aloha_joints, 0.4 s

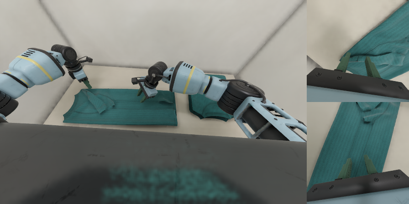R joints 87 7 -84 76 -94 65 -61, 475 102 881, -9 45 -89, 83 53 18, 37. L joints 85 51 -72 67 77 -85 -36, 556 450 882, -1 1 -100, -77 -64 1, 45. Torso joints 469. Base. Camera 141 5 1374, 53 4 -85, 7 -100 0
[1.491, 0.897, -1.265, 1.169, 1.346, -1.481, -0.627, 0.41, 1.517, 0.129, -1.474, 1.319, -1.649, 1.130, -1.073, 0.34, 0.469, 0.000, 0.000, 0.000]

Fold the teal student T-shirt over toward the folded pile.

[1.480, 0.929, -1.259, 1.140, 1.362, -1.464, -0.913, 0.38, 1.452, 0.109, -1.471, 1.398, -1.765, 0.987, -0.718, 0.34, 0.469, 0.000, 0.000, 0.000]
